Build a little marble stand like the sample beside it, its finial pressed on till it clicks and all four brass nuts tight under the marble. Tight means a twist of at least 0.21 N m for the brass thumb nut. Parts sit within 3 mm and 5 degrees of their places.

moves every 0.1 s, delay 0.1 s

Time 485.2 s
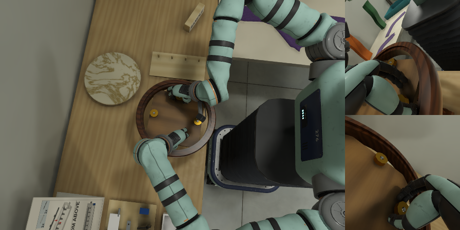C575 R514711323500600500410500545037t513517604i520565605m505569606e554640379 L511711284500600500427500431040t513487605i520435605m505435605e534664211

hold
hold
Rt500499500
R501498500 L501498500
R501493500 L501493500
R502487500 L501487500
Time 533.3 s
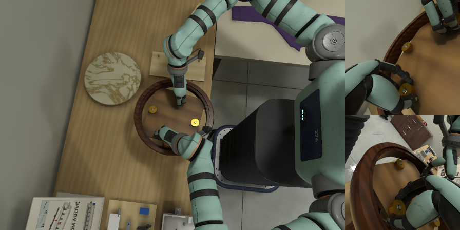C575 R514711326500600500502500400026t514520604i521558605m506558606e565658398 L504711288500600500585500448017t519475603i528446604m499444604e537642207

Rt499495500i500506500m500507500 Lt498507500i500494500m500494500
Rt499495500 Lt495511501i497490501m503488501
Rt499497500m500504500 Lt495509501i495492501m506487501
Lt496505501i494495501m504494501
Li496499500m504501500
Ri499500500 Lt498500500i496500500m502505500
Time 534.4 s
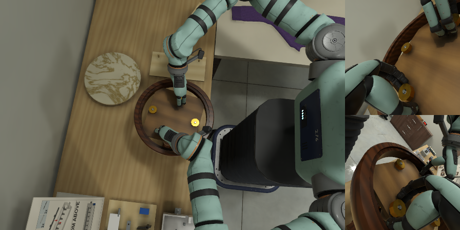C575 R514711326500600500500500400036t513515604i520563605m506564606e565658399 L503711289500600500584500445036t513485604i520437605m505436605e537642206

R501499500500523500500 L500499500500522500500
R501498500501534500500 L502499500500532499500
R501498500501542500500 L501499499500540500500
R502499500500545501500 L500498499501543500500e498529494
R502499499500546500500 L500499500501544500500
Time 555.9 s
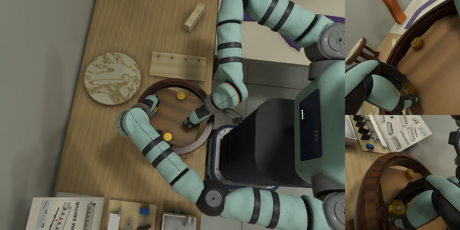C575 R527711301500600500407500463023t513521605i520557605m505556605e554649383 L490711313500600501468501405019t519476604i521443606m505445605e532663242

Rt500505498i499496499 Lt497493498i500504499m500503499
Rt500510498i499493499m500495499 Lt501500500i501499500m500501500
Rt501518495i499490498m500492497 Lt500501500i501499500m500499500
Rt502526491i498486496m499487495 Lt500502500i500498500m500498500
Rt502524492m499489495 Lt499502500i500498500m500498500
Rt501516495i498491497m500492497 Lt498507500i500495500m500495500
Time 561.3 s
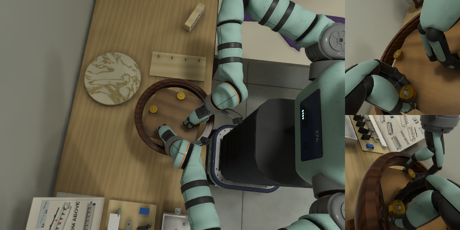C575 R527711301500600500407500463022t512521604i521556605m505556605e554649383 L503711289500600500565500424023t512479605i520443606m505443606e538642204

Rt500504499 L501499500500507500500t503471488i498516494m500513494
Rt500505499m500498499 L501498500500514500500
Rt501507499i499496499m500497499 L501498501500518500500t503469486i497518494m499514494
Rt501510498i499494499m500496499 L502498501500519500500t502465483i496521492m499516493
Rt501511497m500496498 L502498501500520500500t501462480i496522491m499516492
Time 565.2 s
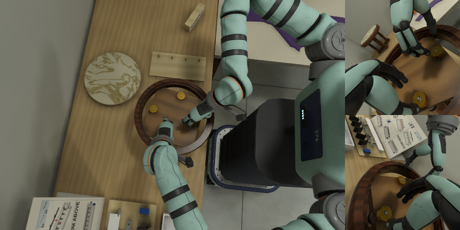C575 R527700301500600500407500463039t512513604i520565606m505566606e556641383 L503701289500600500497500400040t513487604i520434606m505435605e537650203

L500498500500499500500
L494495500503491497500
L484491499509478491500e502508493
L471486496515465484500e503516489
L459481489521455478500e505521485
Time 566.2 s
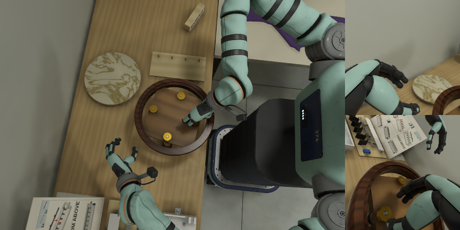C575 R527700301500600500407500463039t512513604i520565606m505566606e556641383 L469685275516567573595511470040t513487604i520435606m505435605e542662192

L476489470518479489500e507512492
L490495486509490495500
hold
L501498501
hold
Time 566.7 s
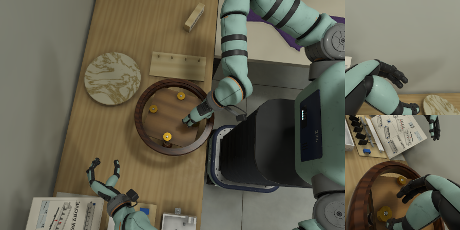C575 R527700301500600500407500463039t512513604i520565606m505566606e556641383 L459681265503547588600500497040t513487604i520435606m505435605e545667188

hold
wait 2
L502498502
hold
hold
R500499501499501499500 L502500501
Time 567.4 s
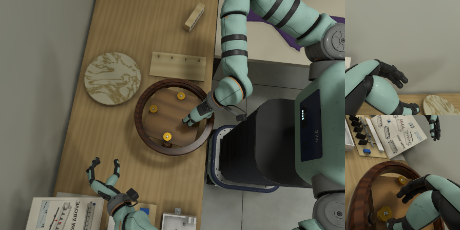C575 R527700301500600500407500463039t512513604i520565606m505566606e556641383 L459681265503547588600500497040t513487604i520435606m505435605e545667188

R491498506495502499500 L502508501
R480498512490503498500 L501518500
R471498517486504497500 L501526501
R466498520484505498500 L501530502500499500500
R465498520483506498500 L502527501
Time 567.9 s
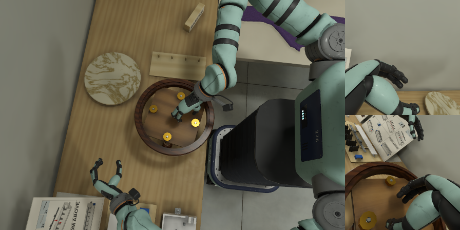C575 R515700307504598480405497469040t512513604i520565606m505566606e561648393 L459692265502547588600500498040t513487604i520435606m505435605e546674189

R465498520483506497500 L502520500
R465498520483506497500 L502510500
R465498519483506498500
R465498519483506498500
R465499519483506498500
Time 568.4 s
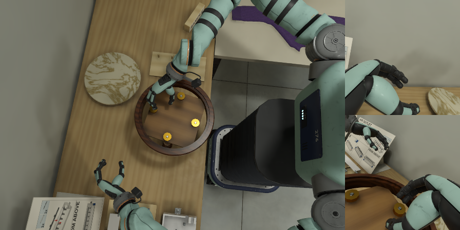C575 R497699316506588452402495480040t512513604i520565606m505566606e565655398 L459698265502547588600500498040t513487604i520435606m505435605e546677189

R465499519483506498500
R465499519483506498500
R465499518483506497500
R465499518483506497500
R465499517483507498500
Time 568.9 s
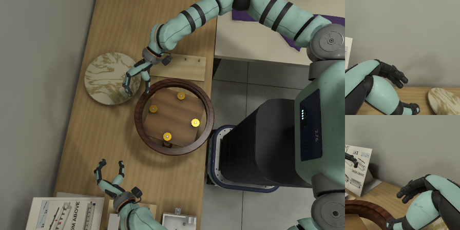C575 R476698326504568426400497492040t512513604i520565606m505566606e564667396 L459698265502547588600500498040t513487604i520435606m505435605e546677189

R467499516484507498500
R472499514486505498500
R479500510489504498500
R490499504493502499500
hold
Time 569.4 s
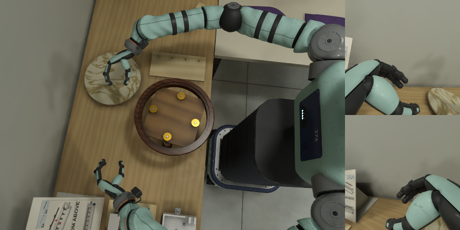C575 R460698334498546411400501502040t512513604i520565606m505566606e557678384 L459698265502547588600500498040t513487604i520435606m505435605e546677189

R502498498
hold
B501500499
B503500491
B507500475
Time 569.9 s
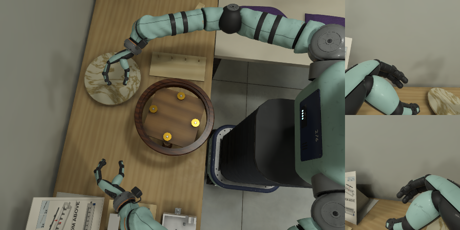C575 R460698334498545411400500503040t512513604i520565606m505566606e557679383 L459698266502547588600500498040t513487604i520435606m505435605e546677189

B513500459
B517500447
B519499439
B519499436
B518499439
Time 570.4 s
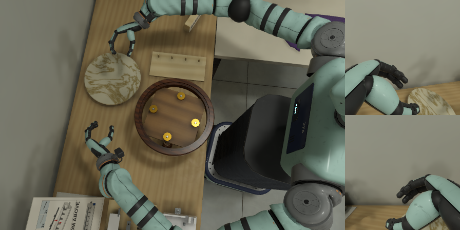C575 R463699367481545413402501521040t512513604i520565606m505566606e566679394 L449699300519547586598499479040t513487604i520435606m505435605e524677206

B516499447
B512500460
B508500476
hold
hold
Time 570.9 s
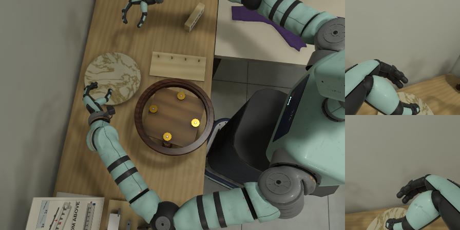C575 R471698393468545417407501536040t512513604i520565606m505566606e579679406 L447698328532547582593500464040t513487604i520435606m505435605e504677226

hold
hold
hold
hold
hold
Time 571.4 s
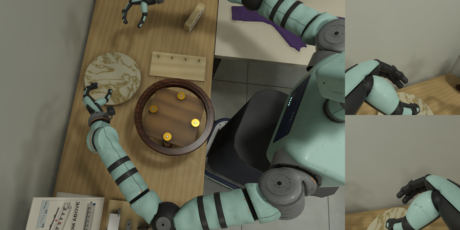C575 R471698392468545417407500536040t512513604i520565606m505566606e579679405 L447698328532547582593500464040t513487604i520435606m505435605e503677227

hold
hold
R502500499 L502500500
R501505499e496512496 L501505500e500513504
R501512500e496524497 L501512500e499524503
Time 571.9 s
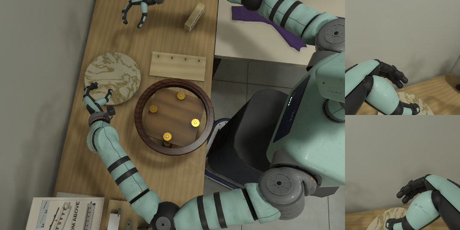C575 R471699392468545417407500536040t512513604i520565606m505566606e579679405 L447699328531547582593500464040t513487604i520435606m505435605e504677227

R501520500e497532500 L501520500e498530502
R500524499499500499500e497534500 L500524501500500499500e497532502
R501525500e497534501 L500525500e497532502
R501520500e498530503 L501520499e496529500
R502518499e498529504 L502518499e496527500
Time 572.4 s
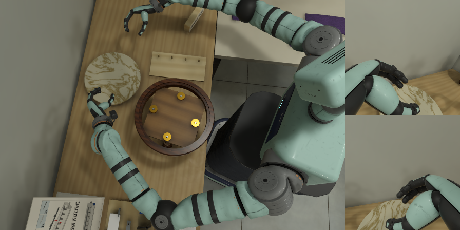C575 R470712392469545416407502536040t512513604i520565606m505566606e578696406 L447712328532547582593498464040t513487604i520435606m505435605e503693227

R502517499e498528505 L502517500e495525500
R502518500e497528505 L502518500e494525500
R501518500e497528505 L501518500e495525499
R501518499e497528505 L501518500e494525500
R502517499e498528506 L502517500e494525499
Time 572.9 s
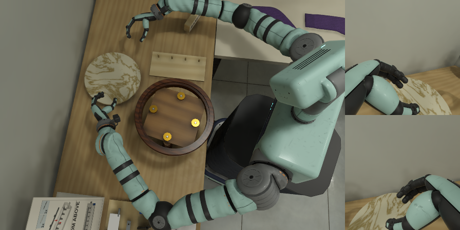C575 R470724392469545416407502536040t512513604i520565606m505566606e579712410 L447724328532547582593499465040t513487604i520435606m505435605e500707225

R502515500e498528506 L502516499e494525499
R502514499e497527506 L502515499e494525499
R502511499500500501500e497525507 L502511500e493522498
R502504499e497519507 L502504500500500501500e493517499
R502498499500499501500e497509503 L503497499e497509500
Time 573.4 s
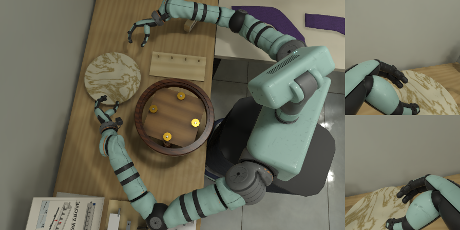C575 R470733392468545417407501536040t512513604i520565606m505566606e579727414 L447733328532547582594499465040t513487604i520435606m505435605e497719222

R502496499e497502499 Le499503502
R503497499e497500496
R502500499500500500500
hold
R498503500 L498503501
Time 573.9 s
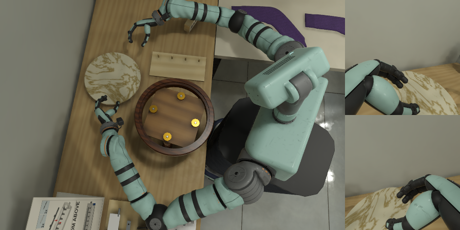C575 R471732392468545417407500535040t512513604i520565606m505566606e579729415 L448732327531547582594499465040t513487604i520435606m505435605e496721222

R491509501 L490509502
R483517502501500500500 L481517503
R475525502501501500500 L472525504501500500500
R471528502501501500500 L469529505
R474525502 L474525504500500501500
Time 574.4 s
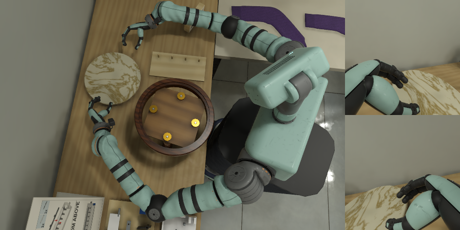C575 R461741393468546417407500536040t512513604i520565606m505566606e571730409 L437741329532547582593499464040t513487604i520435606m505435605e496726229

R482518501502501500500 L481518503
R492508499 L491508501
R500501499 L499501500
hold
hold
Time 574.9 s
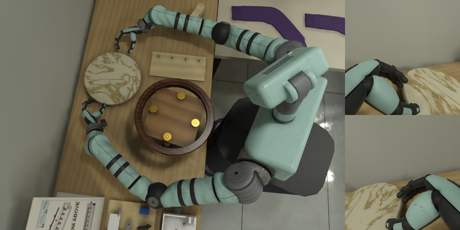C575 R454748394468547418407500536040t512513604i520565606m505566606e561728401 L430748330532547582593500464040t513487604i520435606m505435605e495731239

hold
hold
hold
R503497499
hold
hold
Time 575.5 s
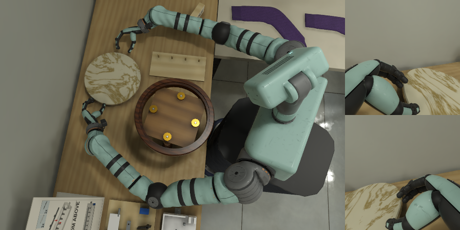C575 R454748394468547418407500536040t512513604i520565606m505566606e561728401 L430748330532547582593500464040t513487604i520435606m505435605e495731239

R502499500
Lt500501500i500498500m500501500
Lt500506501i499492501m499510496
Lt500515501i496484500m499524481
Lt500520499i495480498m500527465
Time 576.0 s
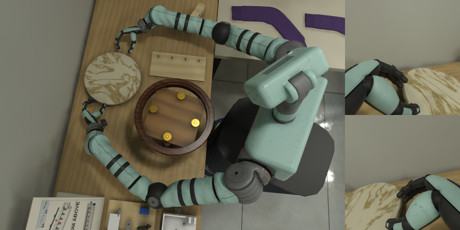C575 R454748394468547418407500536040t512513604i520565606m505566606e561728401 L430748330532547582593500464041t513488605i520432606m505437604e495731239

Lt500518498i494484497m500518467
Li497491498
Li498497499m501501492
Lm500501495
Lm500500496
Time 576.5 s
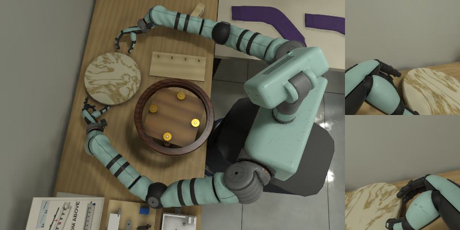C575 R454748394468547418407500536040t512513604i520565606m505566606e561728401 L430748330532547582593500464061t513510603i513411604m505464567e495731239

Rm501500500
Rt500498500i499502500m501498499
Rt501493501i498509501m500487493
Rt501484501i496517500m499478480
Rt501480499i494520498m499475466
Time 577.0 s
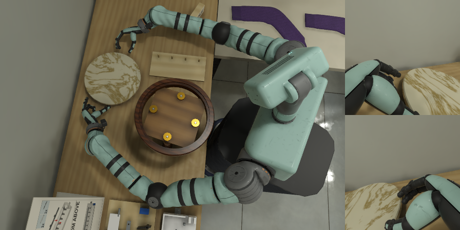C575 R454748394468547418407500536042t512510605i519571606m505558602e561728401 L430748330532547582593500464061t513511603i513411604m505464563e495731239

Rt500483498i494515497m500483465
Ri498508498m500493480
Ri498503499m501498490
Rm501500496
hold
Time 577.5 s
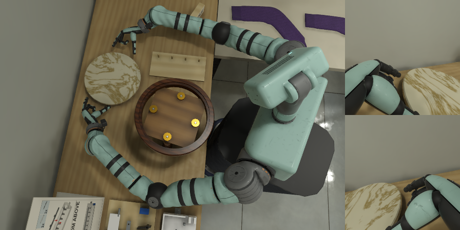C575 R454748394468547418407500536060t513490603i514589604m505537565e561728401 L430748330532547582593500464061t513511603i513411604m505464563e495731239

hold
R502505498 L502505500
R502514497 L503515501
R501520497 L503520502
R501520497 L503520503
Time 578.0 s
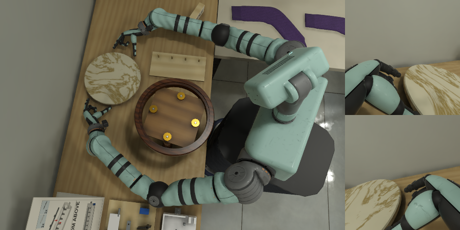C575 R454753393468547418407500536061t513490603i513589604m506537563e561729400 L430753331532547582593500464061t513511603i513411604m505464563e496733240

R500515493 L503515506
R499507490 L505507509
R499501488 L507501511
R498498488 L506498511
R498496488 L506496511
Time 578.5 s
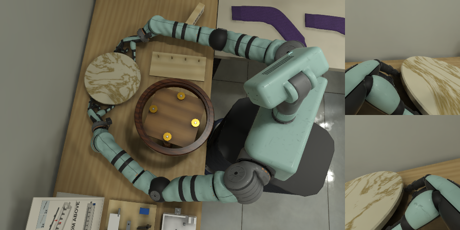C575 R453759389468547418407500536061t513490603i513589604m506537563e559731395 L432759335532547582593500464061t513511603i513411604m505464563e498736244

R499494489 L505494510
R500488493499500500500 L505489507500501500500
R501482494 L505482505t503499501
R502470494t506501501i504499501 L504470504t505498501i504502501
R503458494t508501501i505498501 L505458503t508498502i505502502
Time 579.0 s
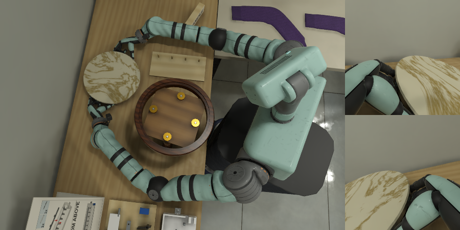C575 R451755387468547418407501537062t506489602i509590603m506537563e559731396 L432755338532547582593499464063t507512602i509409602m505464563e497735244

R503452494t510501502i506497502 L506452503t509497502i506503502
R502450495t511502501i506497502 L505451503t510497502i506503502
R501451495t511502502i506497502e495477508 L504451504t511497501i506505502e489474501
R501451494t511504502 L504451504t511497501i506505502
R501450494t511505502 L505450504t511497502
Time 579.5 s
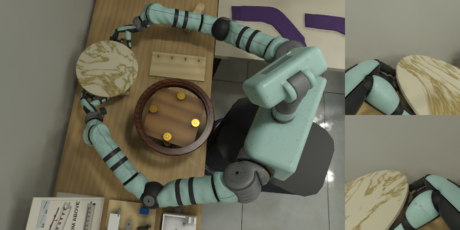C575 R451732387468547418407501537064t510487602i512591603m506537563e561724403 L432732338532547582593500464062t510511603i512410603m505464563e492723240

R502449494t511505502i505496502 L505449504t511497501
R504450494i505496502 L507450505t511498501i505504501
R506451495 L510451506t510497501i505506502
R516458497500501500500i504495502 L518458509500502500500i504507502
R528467500500503500500t508506502 L528467512500503500500i504508503
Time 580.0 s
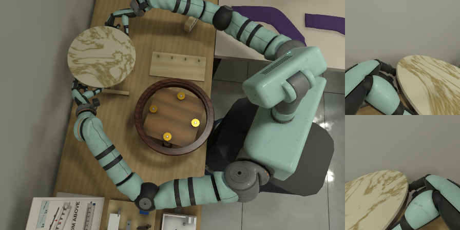C575 R453708387468547418407501537063t513487603i514590604m506537563e560712407 L434708338532547582593500463061t513512603i514412603m505464563e489710239

R537480503500503501500 L535478516500504501500i504509503
R541489504500503501500t508507502i503496501 L539488517500504501500t507495501i503510503
R542495504500503500500 L540494517500504500500t507495502i503511503
R542496504500502500500i502497501 L540497516500505500500i503512503
R539496503500502500500t507506502 L538497515500505500500t507494502
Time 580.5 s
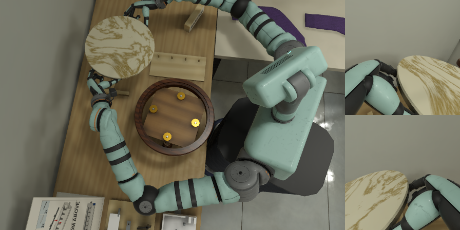C575 R473702392462547420410500544060t514489603i514587604m506537562e578712421 L451702344537547580591500458061t514513602i514415605m505464563e488706236

R534497502501502500500t507506502i502498501 L534496514500504500500
R522497499501501500500 L524496510500503500500t507491502i503510502
R509496496i503498500 L513496505
R501496494500500499500i503497501
Ri503496501 Lt506492502
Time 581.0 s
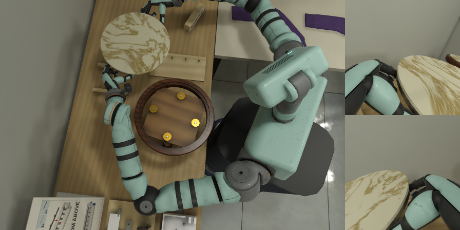C575 R486703395459547421411500546060t512489603i513588604m506537562e592713427 L461703348540547579589499455057t514510603i514418605m505464563e489706236

Ri503495502 Li502508502
Ri503493502 Lt505495501
Rt509506502i503492503
Ri503491503 Lt505496500
Ri503491503 Lt505498500
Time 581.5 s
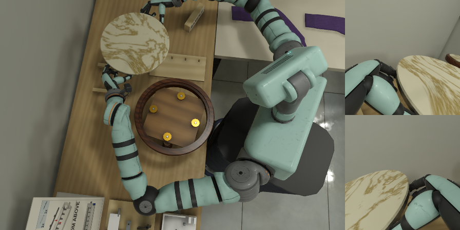C575 R486703395460547421411501546060t513489603i513586604m506537562e592713427 L461703348541547578589499454055t513508603i513417605m505464563e488706236

Ri502491502
Lt506500500i504509502
Lt507499500
Rt508508502 Lt506499500
hold
Rt507508502 Lt505498500
Lt504498500
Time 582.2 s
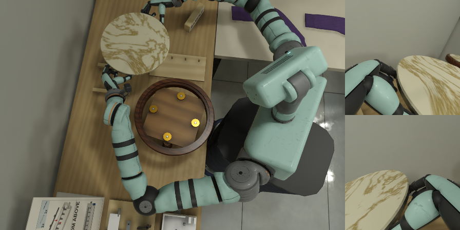C575 R485703395460547421411501546057t514489603i513581606m506537562e592713427 L461703348540547579589499455054t514508603i513418606m505464563e488706236

Rt506507502i503496501
hold
Rt506507502 Lt504499500
Lt504499500
Rt506508502
Li504508502
hold
Rt506508502
hold
Rt506507501 Li504507501
R501491495t506506501e496493498 L506491502
